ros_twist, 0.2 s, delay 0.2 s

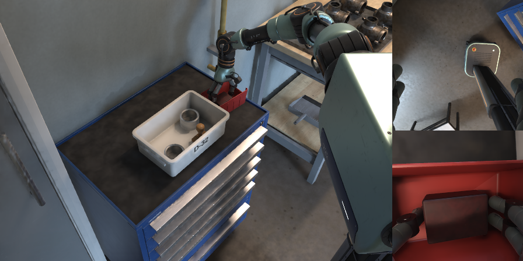R 277 -648 30, 6 23 -97, 77 61 20, 75, tips 0 -47 145, 12 45 146, -12 45 147. L 314 325 410, 0 0 -100, 0 -100 0, 126, tips 0 75 145, 12 -74 147, -12 -74 147. Camera 412 385 1009, -2 -67 -75, -100 3 1

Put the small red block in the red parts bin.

right_twist: {linear: {x: -0.001, y: -0.001, z: 0.023}, angular: {x: 0.07, y: 0.05, z: 0.00}}
right_gripper: {position: 0.075}
right_thumb: {thumb_x: 0.000, thumb_y: -0.002, thumb_z: 0.005}
right_index: {index_x: 0.000, index_y: 0.000, index_z: 0.000}
right_middle: {middle_x: 0.000, middle_y: 0.000, middle_z: 0.000}
left_twist: {linear: {x: 0.000, y: 0.000, z: 0.000}, angular: {x: 0.00, y: 0.00, z: 0.00}}
left_gripper: {position: 0.126}
left_thumb: {thumb_x: 0.000, thumb_y: 0.000, thumb_z: 0.000}
left_index: {index_x: 0.000, index_y: 0.000, index_z: 0.000}
left_middle: {middle_x: 0.000, middle_y: 0.000, middle_z: 0.000}
